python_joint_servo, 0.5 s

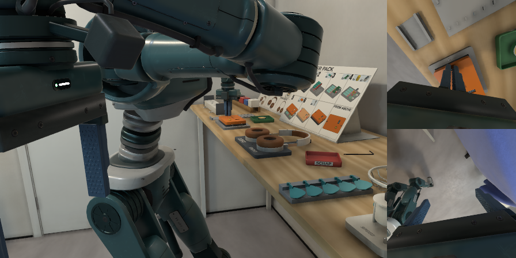R joints 88 18 73 113 85 107 48, 164 -571 1075, 0 0 -100, 0 -100 0, 110. L joints 58 118 -102 75 119 -57 23, 80 726 895, -1 -1 -100, 97 -24 0, 6. Torso joints 421. Base. Camera 340 -756 1200, -28 93 -24, 96 28 -4
right.servo_j([1.535, 0.318, 1.269, 1.970, 1.478, 1.872, 0.845])
right.gripper.move(0.110)
left.servo_j([1.010, 2.052, -1.777, 1.310, 2.070, -0.997, 0.402])
left.gripper.move(0.006)
torso.move(0.421)
base.move(0.000, 0.000, 0.000)

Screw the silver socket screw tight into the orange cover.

left.servo_j([1.043, 2.056, -1.784, 1.312, 2.041, -1.011, 0.172])
left.gripper.move(0.005)
